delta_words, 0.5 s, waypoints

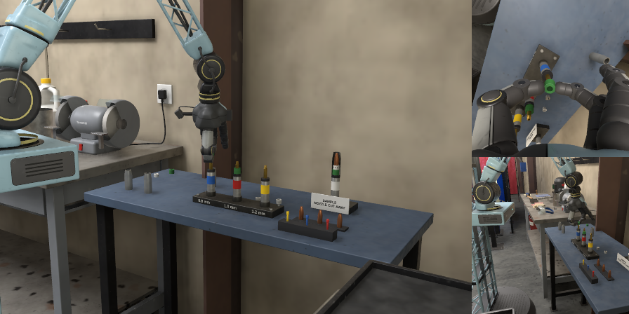R -74 309 1471, 0 98 19, 11 -19 98, 15, tips 0 -21 157, 30 95 176, 0 17 159, -30 108 170. Camera 449, 0 20 98, 100 0 0

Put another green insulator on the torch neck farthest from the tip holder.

R down 4 away 1 tipnear 3 tipleft 1 close 14t500504498i500500500m500493497r500500500
